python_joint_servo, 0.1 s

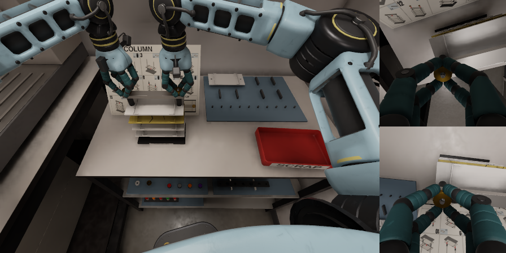R joints 105 23 -93 81 -77 96 156, 510 -75 252, 0 -1 -100, 13 99 -1, 2, tips 19 -11 132, 19 8 131, -19 8 131, -19 -9 131. L joints 104 19 -93 68 -78 96 -71, 550 84 251, 0 0 -100, -51 -86 0, 0, tips 19 7 132, 19 -8 132, -19 -8 131, -19 10 132. Torso joints 763. Base. Camera 127 -18 574, 58 -14 -80, -24 -97 0
right.servo_j([1.835, 0.398, -1.614, 1.415, -1.346, 1.670, 2.726])
right.gripper.move(0.002)
right.move_thumb(0.019, -0.011, 0.132)
right.move_index(0.019, 0.008, 0.131)
right.move_middle(-0.019, 0.008, 0.131)
right.move_ring(-0.019, -0.009, 0.131)
left.servo_j([1.816, 0.327, -1.623, 1.194, -1.365, 1.678, -1.233])
left.gripper.move(0.000)
left.move_thumb(0.019, 0.007, 0.132)
left.move_index(0.019, -0.008, 0.132)
left.move_middle(-0.019, -0.008, 0.131)
left.move_ring(-0.019, 0.010, 0.132)
torso.move(0.763)
base.move(0.000, 0.000, 0.000)

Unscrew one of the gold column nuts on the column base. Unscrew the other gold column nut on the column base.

right.servo_j([1.818, 0.400, -1.596, 1.416, -1.363, 1.678, 2.418])
right.gripper.move(0.000)
right.move_thumb(0.019, -0.005, 0.129)
right.move_index(0.019, 0.002, 0.128)
right.move_middle(-0.019, 0.002, 0.128)
right.move_ring(-0.019, -0.002, 0.128)
left.servo_j([1.819, 0.326, -1.635, 1.194, -1.357, 1.670, -0.929])
left.move_thumb(0.019, 0.001, 0.129)
left.move_index(0.019, 0.002, 0.128)
left.move_middle(-0.019, 0.000, 0.128)
left.move_ring(-0.019, -0.001, 0.128)
